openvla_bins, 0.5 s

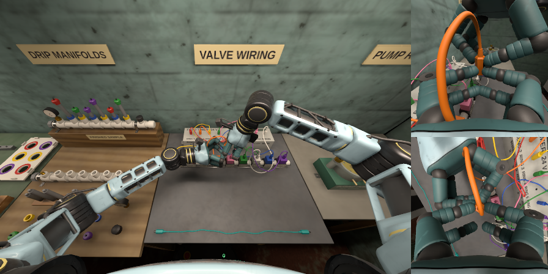R 91 48 532, -22 57 79, 32 -72 61, 10, tips 18 -13 109, 19 13 110, -19 11 109, -19 -11 109. L 88 52 548, 98 -14 14, 20 73 -65, 3, tips 19 11 108, 19 -9 108, -19 -4 108, -19 5 107. Base. Head 0 49. Camera 649, 0 -66 -75

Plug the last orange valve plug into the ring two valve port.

128 128 128 128 128 128 0 128 132 124 128 121 122 128 120 122 128 136 122 128 128 128 128 128 128 0 128 128 128 128 128 128 128 128 128 128 128 128 128 128 128 128 128
